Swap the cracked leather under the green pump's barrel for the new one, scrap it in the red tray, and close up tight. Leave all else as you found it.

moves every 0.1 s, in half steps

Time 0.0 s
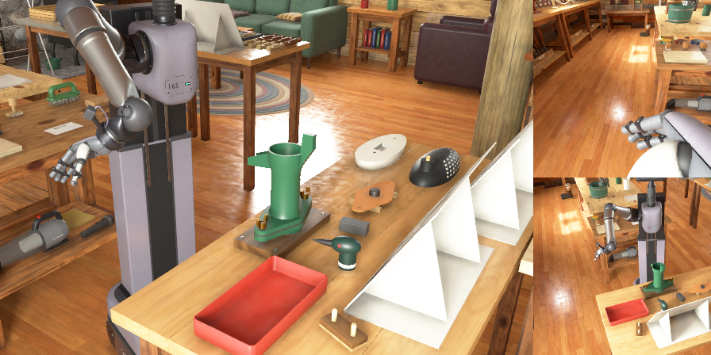C524 R399628527456568442433518572080t513490603i518589604m503589605r489590602e398552582

R501498503
R501504503
R501518503e500520500
R501536503e500538500
R502548501e500552500
R502550501e500554500
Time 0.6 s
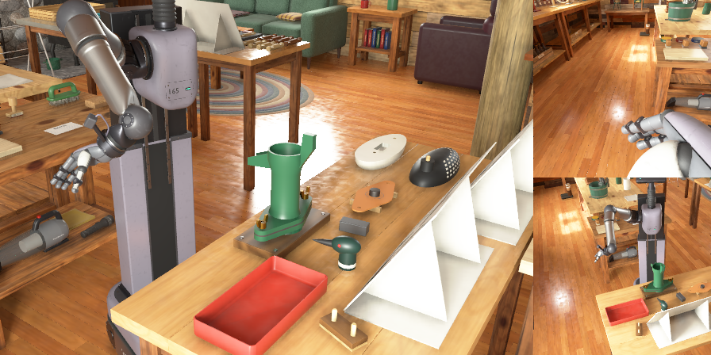C524 R399632527456568442433518572080t513490603i518589604m503589605r489590602e399557582

R502542501e499548502
R501526503
hold
hold
hold
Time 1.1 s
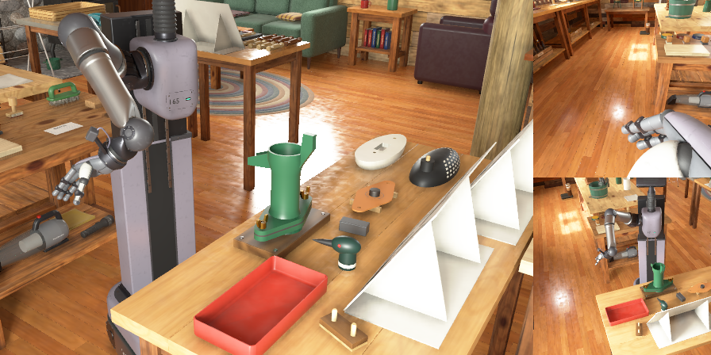C524 R399639527456568442433518572080t513490603i518589604m503589605r489590602e398563582

Rt502501500i500501500
Rt523515502i501505498m500505499r500502500
Rt545540494i502519490m500516497r499510496
Rt548564477i504527482m500526491r498520490
Rt522576462i504524482m500531483r497523487
Rt493563464m500523484r497522484
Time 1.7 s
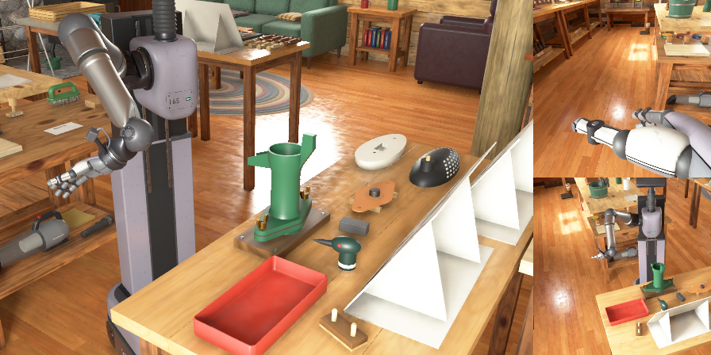C524 R399639527456568442433518572053t566548586i521614589m503615597r488609594e398563582

Rt482539476i501505495m500512490r498512489
Rt489515490i500500499r499506493
Rt494500502i495486512m500490509r499500500
Rt495485510i492459523m500450518r500473516
Rt487473511i493435520m501418497r504430510
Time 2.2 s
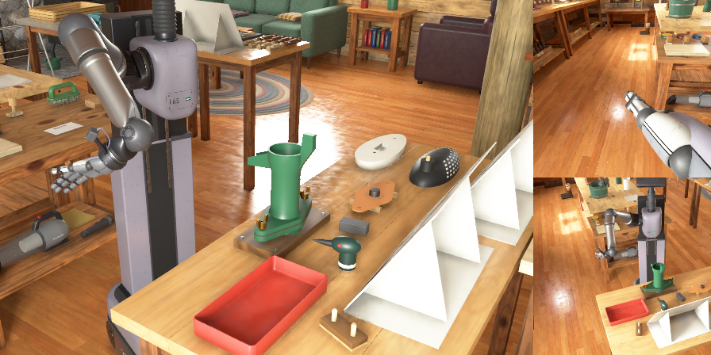C524 R399639527456568442433518572020t550584565i520611591m503621593r485620584e398563582

Rt478464504i497436509m502424468r506418477
Rt475467496i500459499m502458461r505442459
Rt481476494i501482497
Rt490488496i500494498m500498492
Rt496496498i500498499m500499495r500499494
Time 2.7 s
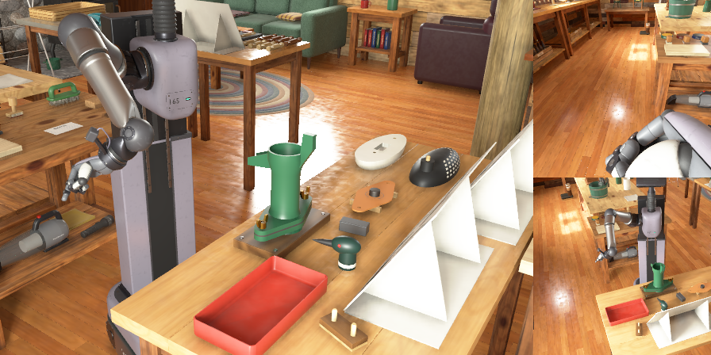C524 R399639527456568442433518572000t521540569i514542605m505537566r491533560e398563582

R511498509503496502500t499499499m500500496r500500496
R534496525511486509500t498498499i500498500r500501497
R556494542517476514500i500497499
R570494553522468517500i500498499
R574494558522466517500i500500501
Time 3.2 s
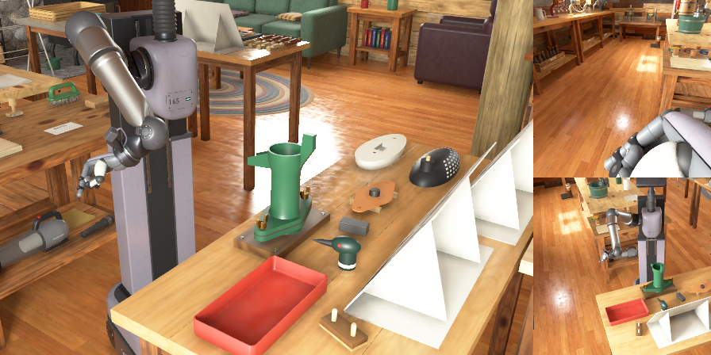C524 R406639531458570442426510567000t518538568i515539604m505537562r491534556e403562583

R574494558522464517500
R571492559521464519500
R571492559521464519500
R570492561521464519500
R569494559522464517500
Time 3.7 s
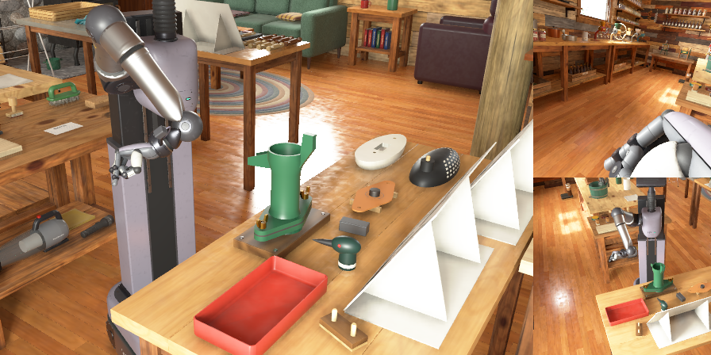C524 R423638545464574444410488542000t518537568i515539604m505537562r491534556e414559586

R568494561522464517500
R566492563520462518500
R565492562520462518500
R564492563518462517500
R562492562519462515500
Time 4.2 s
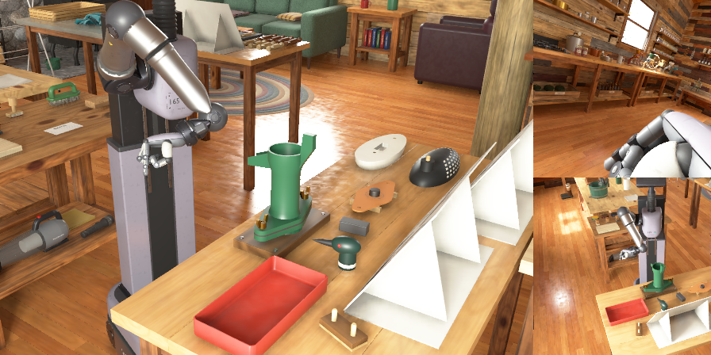C524 R437636558469578446405471512000t518537568i515539604m505537562r491534556e424557590

R561492564519462515500e552482544
R559490563519460515500e552480548
R561490564516460515500
R558492565517460514500
R556492563517460514500
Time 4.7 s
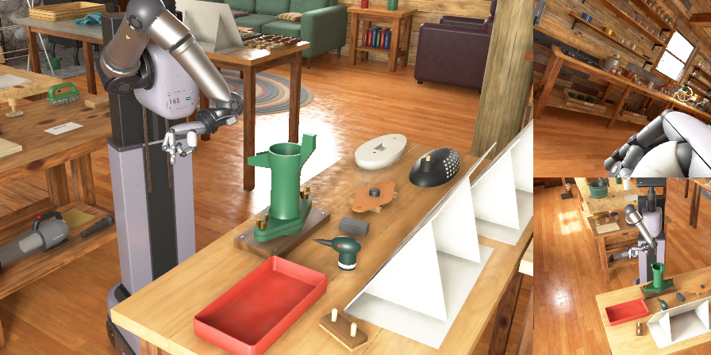C524 R451635571476582449410461480000t518537568i515539604m505537562r491534556e434554599

R555490562517460514500
R555490562517460514500e526486541
R554490564517460514500e527482554
R553490566517460511500e522482550
R553488566517460511500
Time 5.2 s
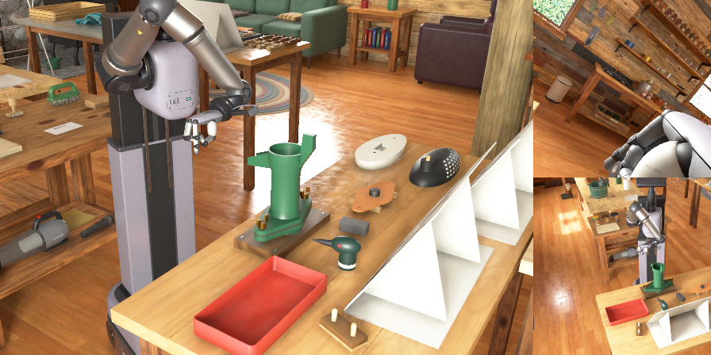C524 R463633585482587453425458450000t518537568i515539604m505537562r491534556e440551608

R551488565517458511500
R551488565517458511500
R551486565518458509500
R551486565516458508500
R550486566516458508500
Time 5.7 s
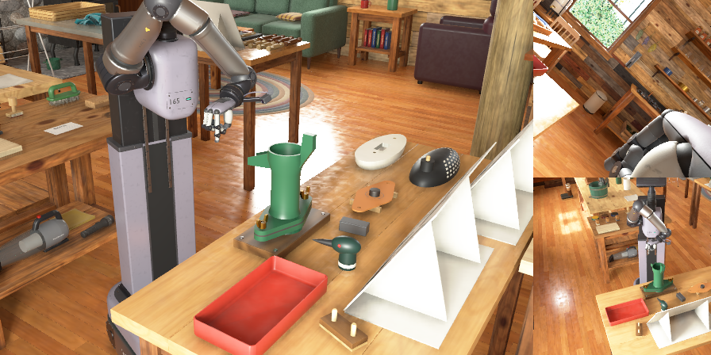C524 R474631599489591460448461424000t518537568i515539604m505537562r491534556e442549613

R548486565516458508500
R549486568516458508500
R550486569514458507500
R552488575512458508500
R544490567510462507500
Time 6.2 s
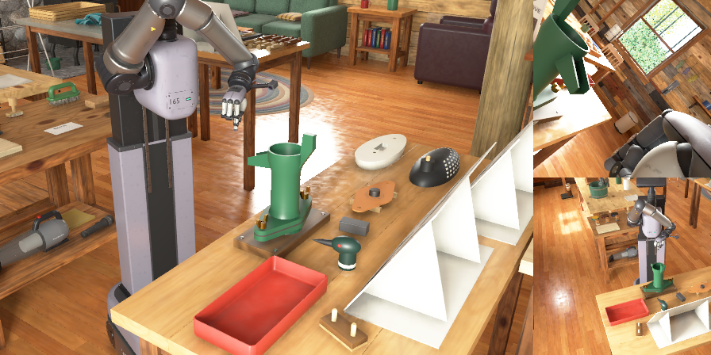C524 R485628614495594468477467408000t518537568i515539604m505537562r491534556e443549617

R530494546507474504500
hold
hold
R500500500500500500500
hold
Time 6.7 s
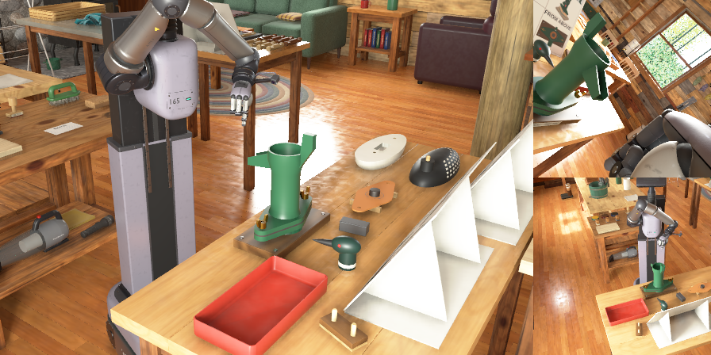C524 R489627619496595470488470406000t518537568i515539604m505537562r491534556e445549619

hold
B506503502
B518510505
B531517509
B541523512
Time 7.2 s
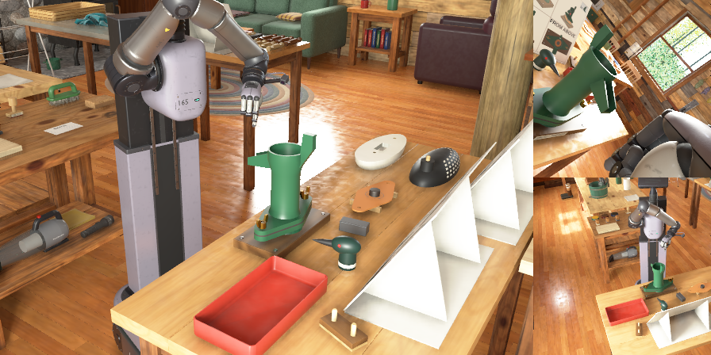C524 R499627616497595470489469405000t518537568i515539604m505537562r491534556e453549615

B546526514
B546526513
B540523512
B530517509
B517509505
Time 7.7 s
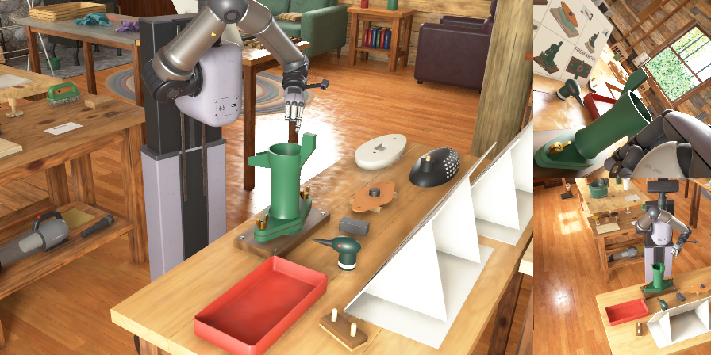C524 R525628609498595470494470405000t518537568i515539604m505537562r491534556e479549606

hold
hold
hold
hold
hold
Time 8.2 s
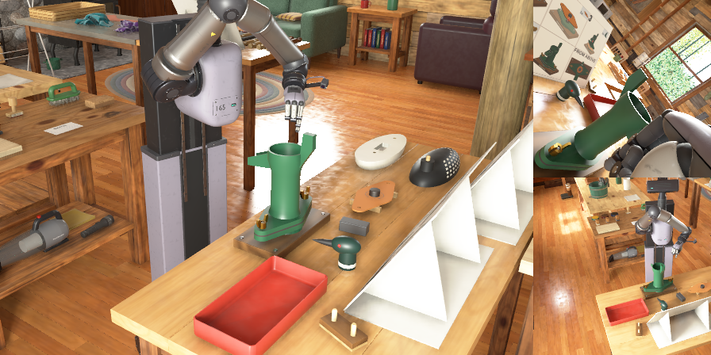C524 R524627609498595470494469405000t518537568i515539604m505537562r491534556e481549606

hold
hold
hold
R503514459513504499500
R509532417526508498500
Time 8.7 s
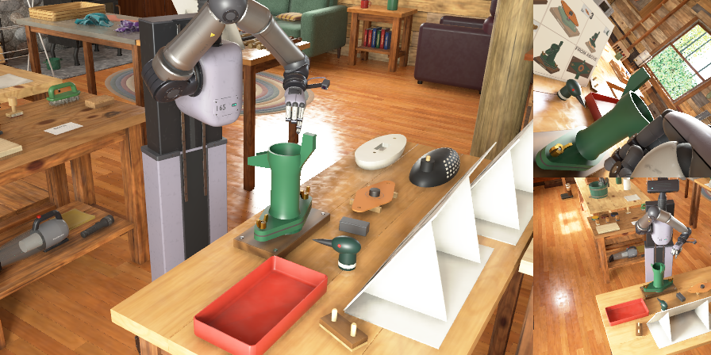C524 R525629606498596473492473404000t518537568i515539604m505537562r491534556e480549604

R517560394526510498500
R522584397517512499500
R528604420503512499500
R531608442494512501500
R522580467
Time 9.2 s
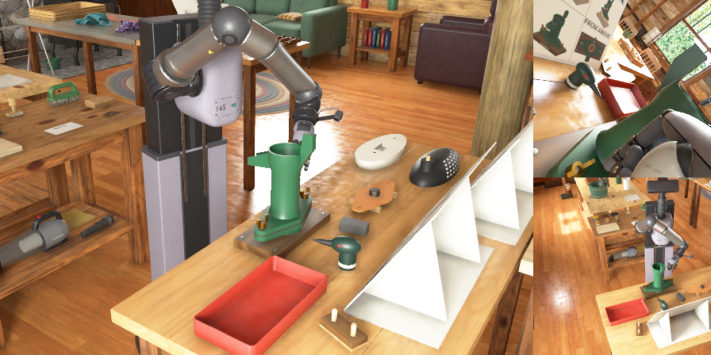C524 R529646589496598482484481403000t518537568i515539604m505537562r491534556e483560592

R513542484
hold
R500502500498500499500
hold
hold
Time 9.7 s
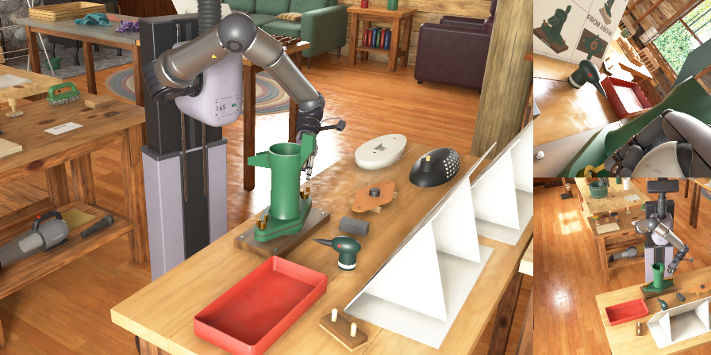C524 R531651586496598480483480404000t518537568i515539604m505537562r491534556e487563592

R510520488498500499500
R518540476
R517554478
R509552489
R500536519e517532499
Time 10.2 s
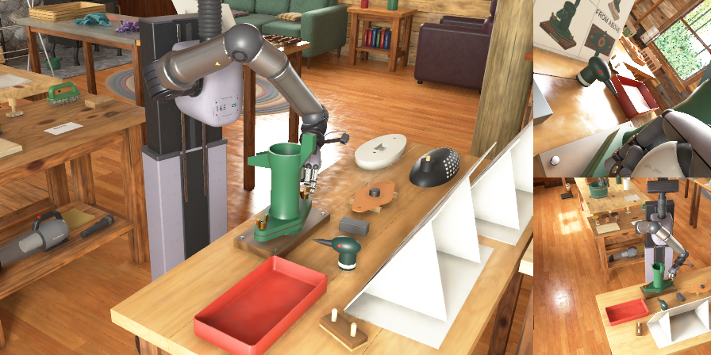C524 R533660583496598479483479404000t518537568i515539604m505537562r491534556e490569592

R488518540e511524495
R470504542e499510490
R450498525
R445498497
R450498467
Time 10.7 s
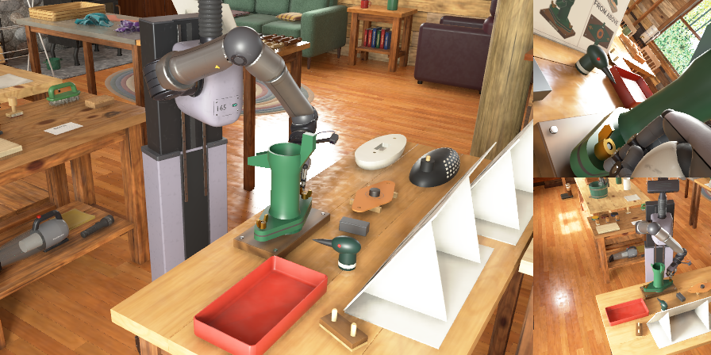C524 R526661588497598479483479404000t518537567i515538604m505537562r491534556e489570589

R477498447
R507498442i499502501
R539498459
R556500484i499503501
R554500519i499504501
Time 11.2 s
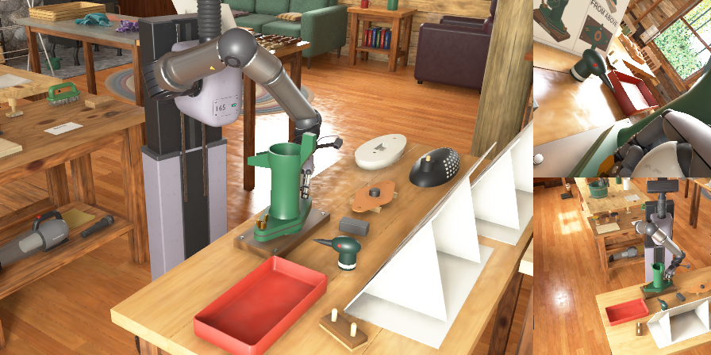C524 R530661579496598479483479404000t518537567i514541605m505537562r491534556e487571586

R540498545
R508498558
R477498554
R452498533i500499500
R439498505
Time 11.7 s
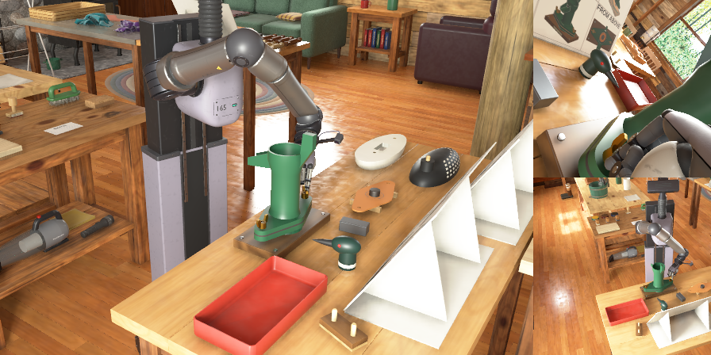C524 R531661588497598479483479404000t518537567i514540605m505537562r491534556e491571590

R448498473
R469498449
R502498442
R532498452
R552500479i499504501
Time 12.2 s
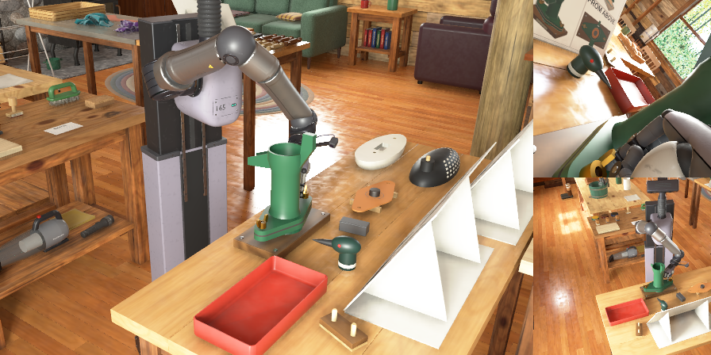C524 R527661580497598479483479404000t518537567i514541605m505537562r491534556e486570586

R557500511
R540498541
R515498558
R481498554
R455498540
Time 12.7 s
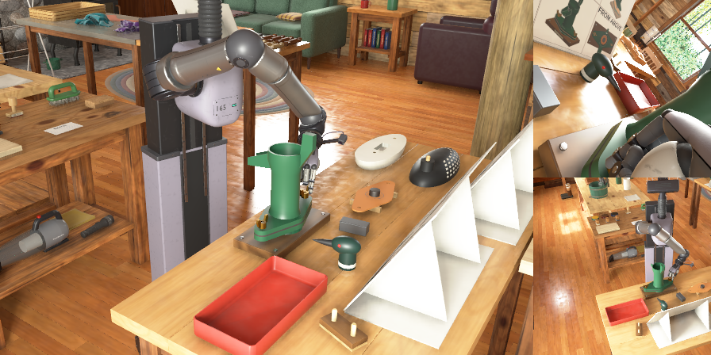C524 R532661587497598479483479404000t518537567i514541605m505537562r491534556e491572590

R441498509
R442498479
R467498452i499503501
R496498440i499503501
R529500452
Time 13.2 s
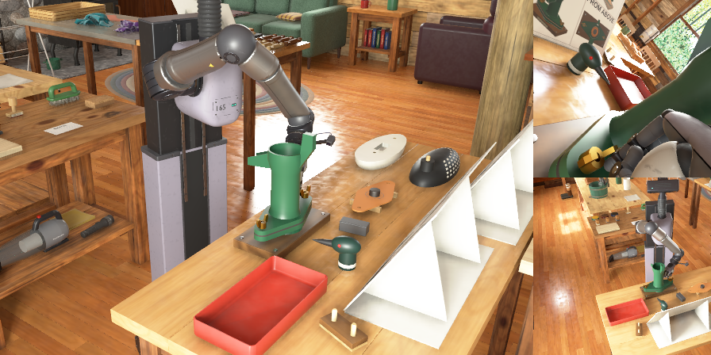C524 R525660582497598479483479404000t518537567i515539604m505537562r491534556e486569587

R549500472i499504501
R555500507
R546498535
R519498555i500500499
R488496559i500497499
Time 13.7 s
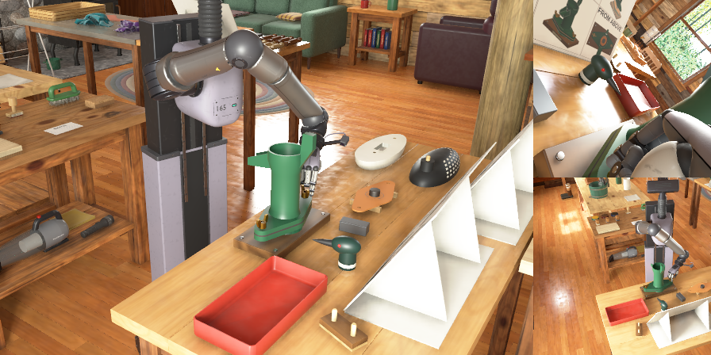C524 R533660585496598479483479404000t518537567i514543605m505537562r491534556e490572589

R458498542i500497499
R442498515
R440498482i500497499
R460496455i500499500
R492500442
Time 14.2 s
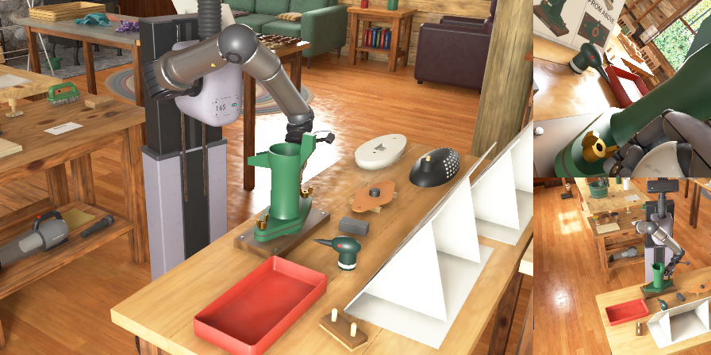C524 R524660585497598479483479404000t518537567i515537603m505537562r491534556e487569588

R523500446i500502501
R549500470
R558498500i500501501
R547498534
R527498554i499501500
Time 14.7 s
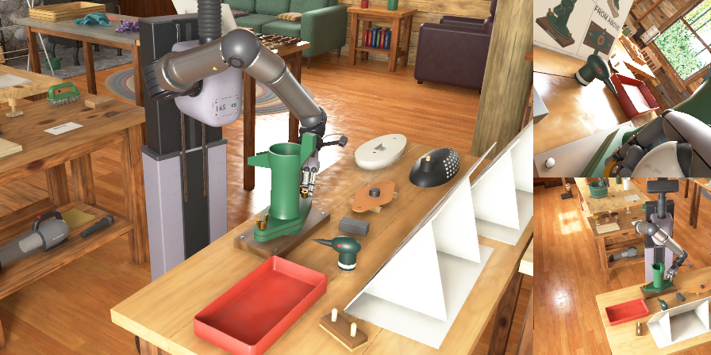C524 R533660582496598479483479404000t518537567i515541605m505537562r491534556e489571588

R492500557i499500500
R465498546i499501500
R449498519
R446494491
R457478481497502501500
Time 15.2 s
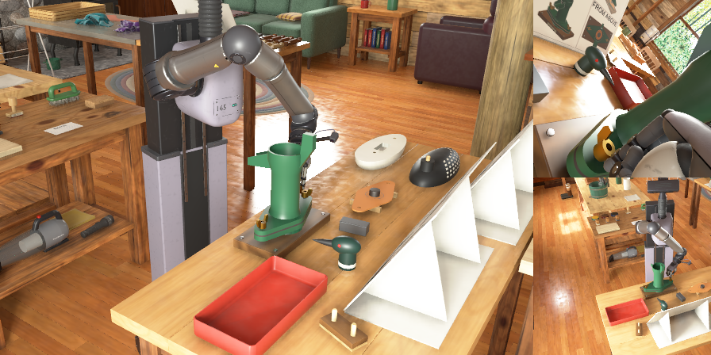C524 R526660587497598479483479404000t518537567i515538604m505537562r491534556e489570589

R477462485i499502501
R503460495506496499500i499505502
R527466503516490498500i499503501
R541476507523484498500i499503501e479482491
R543482507523482498500i500501500
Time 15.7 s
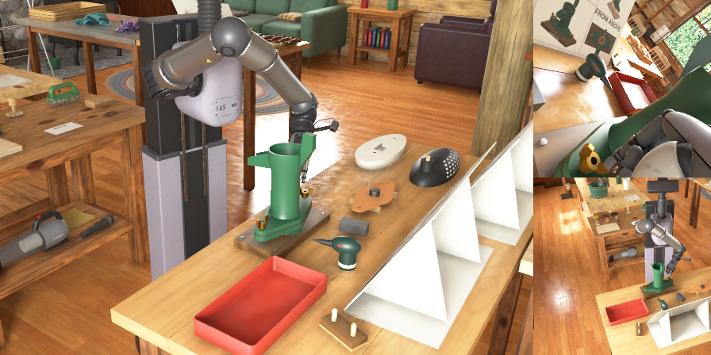C524 R529653587499599487488487402000t518537567i514541605m505537562r491534556e483565587

R532486506516486498500i500499500
Ri500499500
hold
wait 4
R501500503
hold
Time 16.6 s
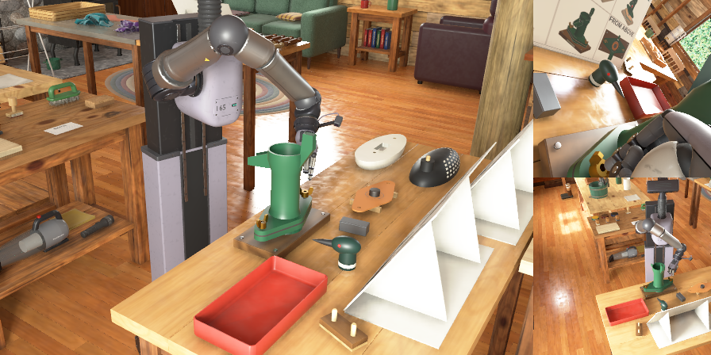C524 R532652588500600492493492401000t518537567i515540604m505537562r491534556e482564586

hold
hold
hold
Rt499500506i499508502m500500503
Rt498494523i499522504m499503519
Rt496474536i501538503m499523537
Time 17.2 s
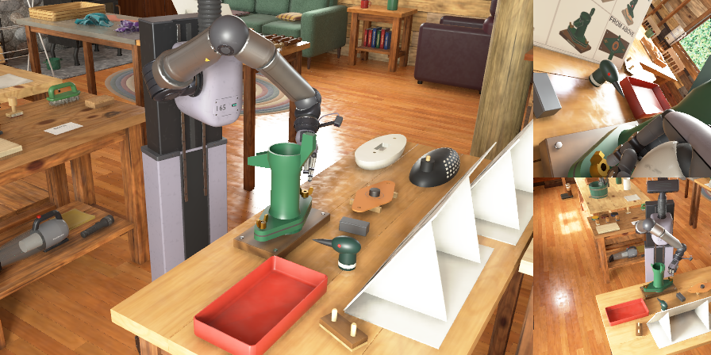C524 R532652588500600492493492401000t517536581i514551607m504537574r491534556e482564586

Rt496455529i505541499m500544538
Rt497458514i504527497m501548523
Rt499474501i502516496m501533507
Rt499489498i503507498m501516500
hold
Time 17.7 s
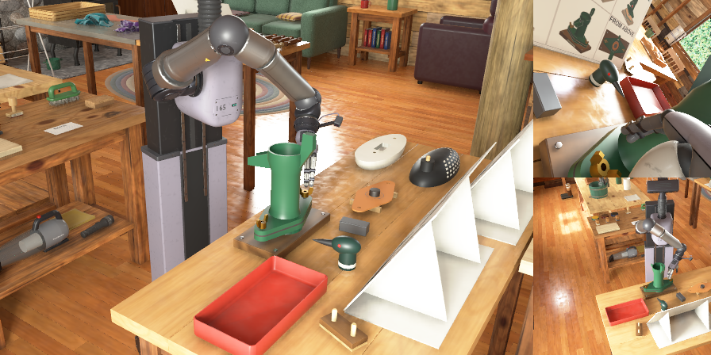C524 R532652588500600492493492401080t513490603i519589604m505588605r491534556e482564586

hold
hold
R493506493506502499500t500510501i500494501m500494500
R488512485508504498500t500514501i500488501m500488500
R484518480510506499500t500516501i500487500m500488500
R485524478510504499500t500513500i500489500m500488500
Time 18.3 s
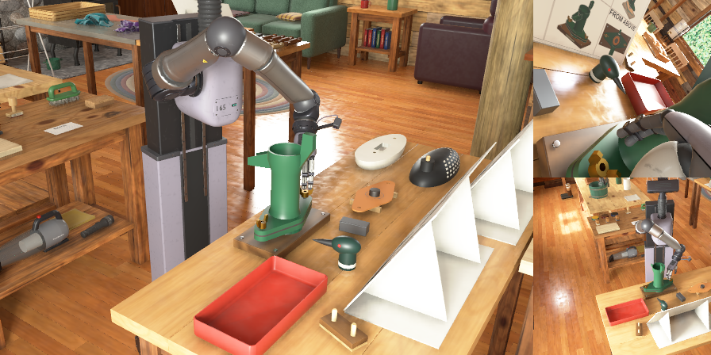C524 R531654586500600496491496400064t513502604i520578605m505579605r491534556e480564583

R488536485t500513500i500488500m500488500
R494546491504502501500t500506500i500489500m500488500
R497536498t500505500i500495500m500495500
Rt500499500m500498500
Rt500506500i500498500m500498500r500500499
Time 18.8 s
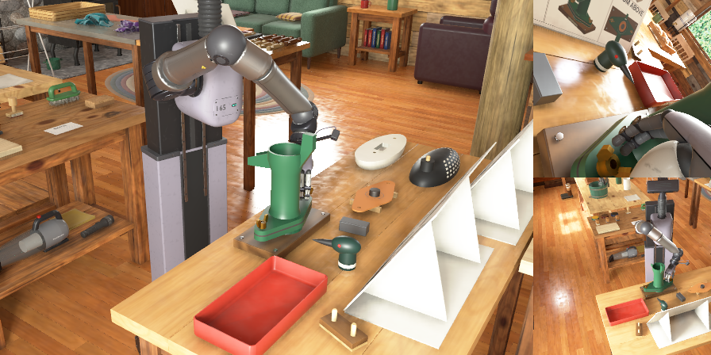C524 R529661584500600500489500401041t512513604i520566605m505567605r491534556e481568581

Rt500502500i500496500m500497500
R500500500t500510500i500488500m500489500
Rt500511500i500488500m500488500
Rt500511500i500488500m500488500r500500501
Rt500506500i500494500m500495500
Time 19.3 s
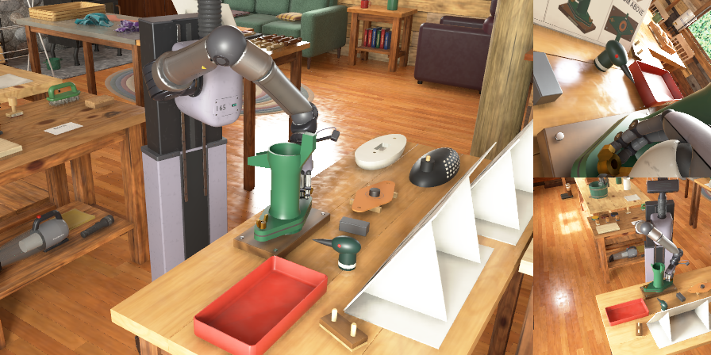C524 R529661584500600499489499401017t512524605i520553606m505554605r491534555e481569581

Rt500499500i500499500m500499500
Rt501506497i499497498m500498498r500500499
Rt502515495i498493497m499494497r500500497
Rt502521492i498490496m499491496
hold
R500494500t503520493i499489497r500500498
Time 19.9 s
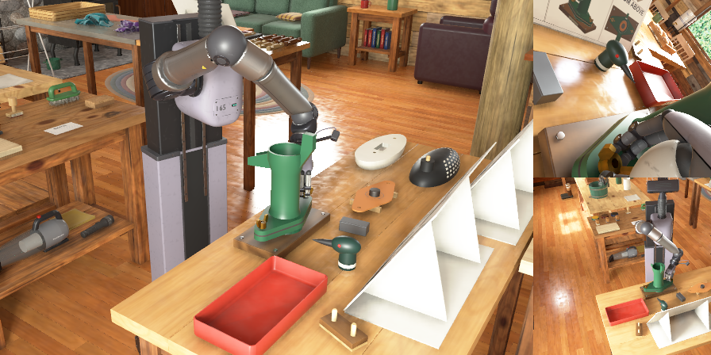C524 R529661584500600499489499401010t511527603i520551605m504549604r491534553e481569581

R500472500i498489496m500493497r500500498
R500448500t504520493i498488496r500500498
R502448501t504520492i497487495r500500498
Rt504515494i499491497m500494498r500500498
Rt502507498i500496499r500501498
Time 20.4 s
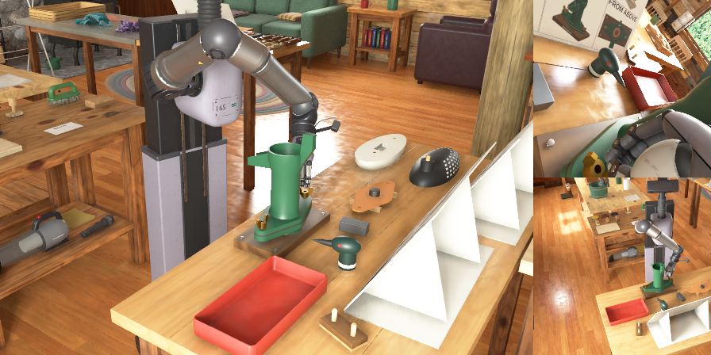C524 R529654584500600499489499401000t513539600i519544603m504544602r491534550e478565581

Rt500490504i501506502m501506503r500500505
R500498500t500490504r500499505
Rr500500505
R502496504493502500500t500488502i500509501m500509502r500500502
R505490511483506501500m500508501
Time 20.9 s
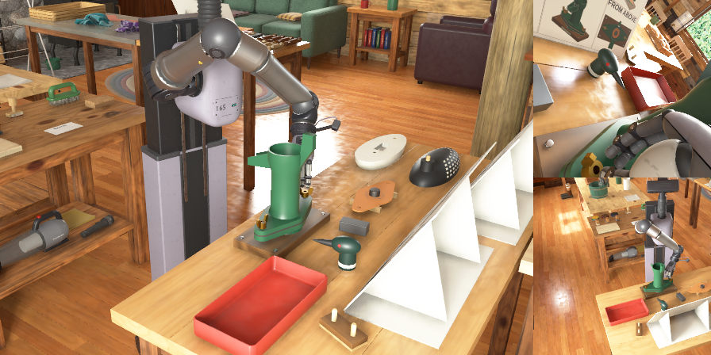C524 R529654584500600499489499401010t513528604i520551605m505551605r491534555e478565581

R509486515473510504500t500492500i500508500m500508500r500500501
R511482519469512504500t500490500i500510500m500509500
R509486515472510503500
R505490511i500505500m500505500
hold
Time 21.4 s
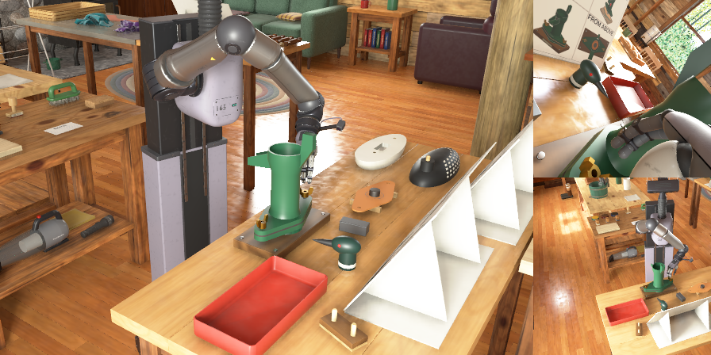C524 R531651586497598480483480404035t513515605i520564606m505563605r491534556e486564590

hold
hold
hold
Ri500501500
Rt513505500i501509500m500504501r500500501
Rt535523494i502528496m500517502r500500515
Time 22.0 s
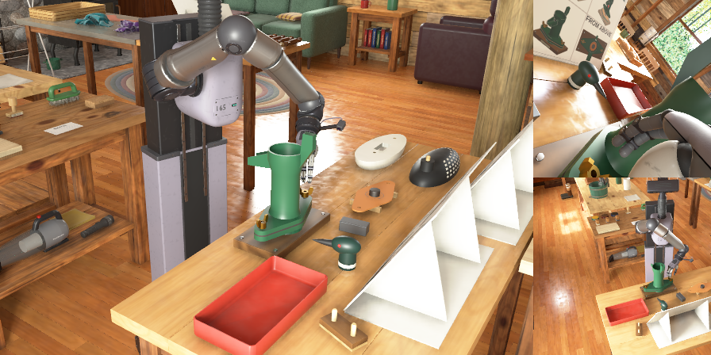C524 R531651586497598480483479404038t519517605i520569606m505566606r491534556e486564591

Rt544542481i502543487m499540498r498519539
Rt531555467i502542480m499551487r495562540
Rt505553462i500527483m498542483r494585512
Rt490536473i500512490r496569489
Rt492516488i500506494m499509493r499526488
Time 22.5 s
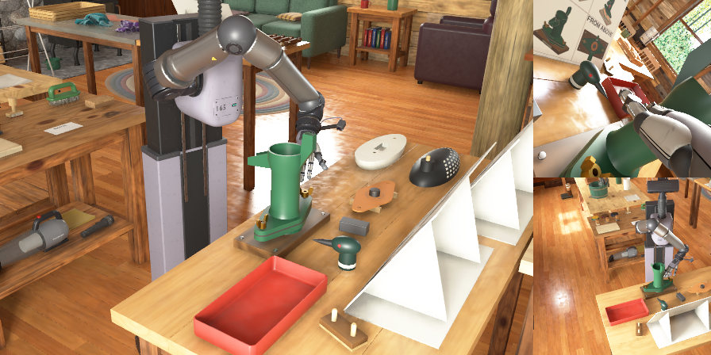C524 R531651587497598480483480404024t553583565i522616586m504622592r487606595e486564591

Rt496503499i497495505m499500499r500508495
Rt496489508i492469520m499467514r499491503
Rt488477511i493439523m500427502r502449501
Rt478466506i496432513m501421473r503429475
Rt472462495i499455502m502448458r504442460
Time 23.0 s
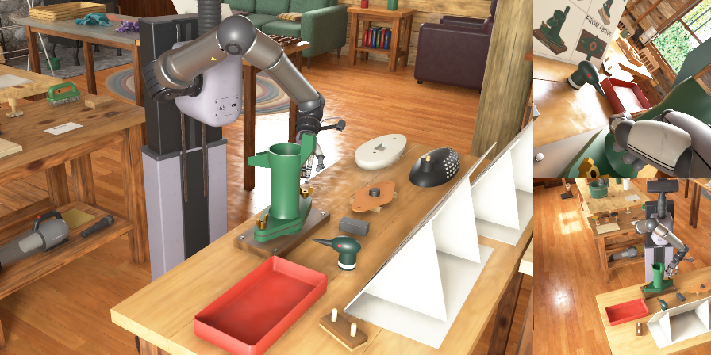C524 R531651586497598480482479404000t539565575i514565609m504555595r489558596e486564591

Rt480473493r502475461
Ri500494499
Rt496495498i500497499m500499496r501500493
R496502502t497497499i500496499
R485518509i500496499
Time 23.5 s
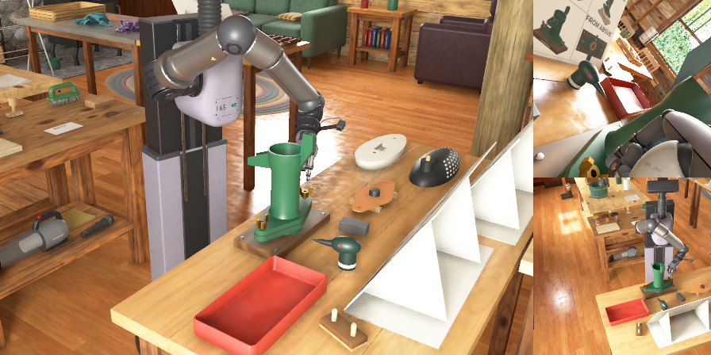C524 R531651586497598480482479404000t519538568i514542605m505537562r492534556e486564591

R475534517r500500499
R476546518
R482548510
R479534491
R473518475
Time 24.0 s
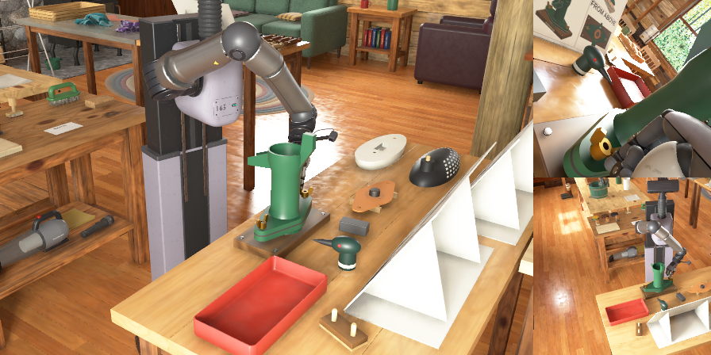C524 R526660587497598479483479404000t518537567i514540605m505536562r492534555e489568591

R480504458
R497500450
R524498453
R544498469i499503501
R552500498
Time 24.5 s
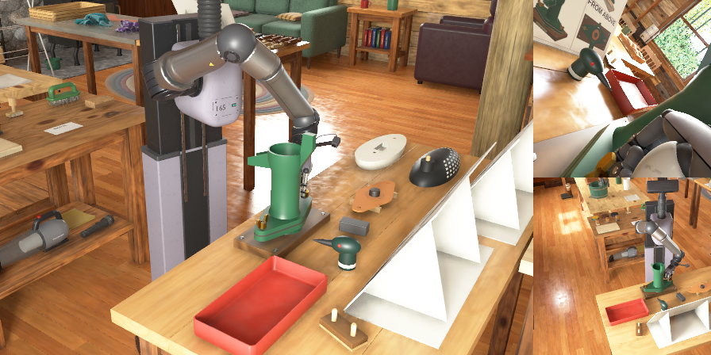C524 R529660579497598480482479404000t518537567i514540605m505536562r492534555e487568587

R547498524i500501500
R528498545
R505498554
R479498546
R459498533i500501500
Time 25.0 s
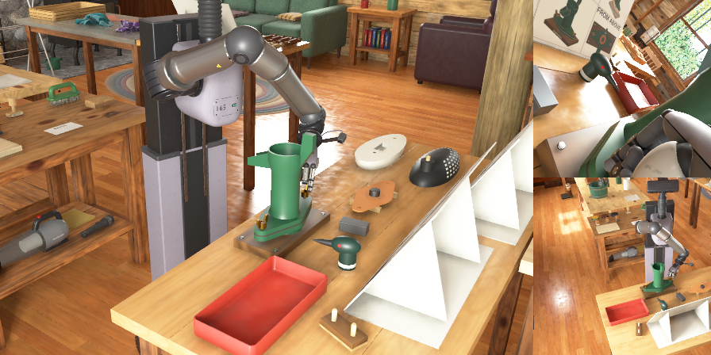C524 R531660587497598479483479404000t518537567i515538604m505536562r492534555e491570592

R451498506
R455496485i500501500
R468480479499502502500i500501500
R484462487499500502500
R507460500506494502500i500501500
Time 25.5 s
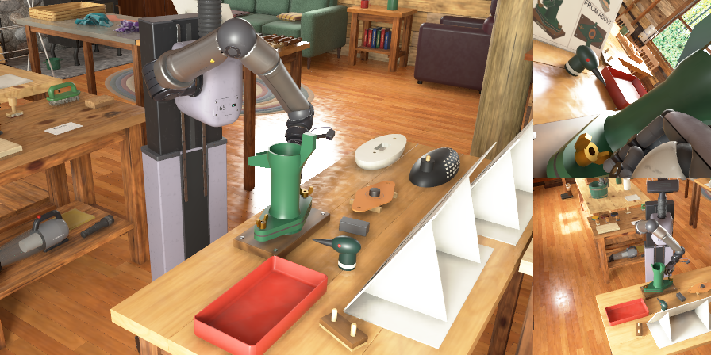C524 R524657586497598479482479404000t518537568i515537604m505536562r492534555e486566589

R527466506514488500500
R539476509521484497500i500501500
R544480510522484495500
R532488506517488497500
hold
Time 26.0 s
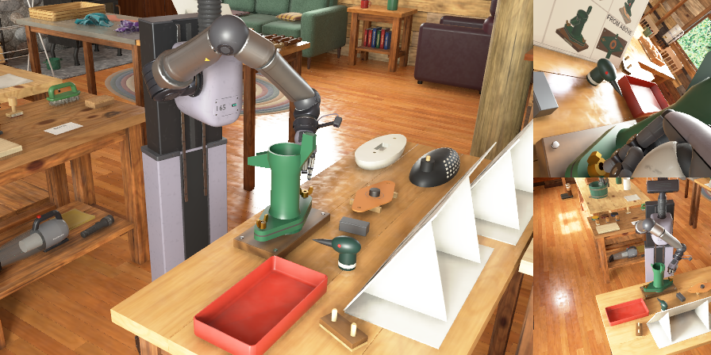C524 R532652588500600492492492401000t518536568i515537603m505536562r492534555e482564586

R506498502
R502498501
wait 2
Rt500501502i499503501m500500501
Rt499500513i499516504m500501510
Rt497486532i499533505m499511529
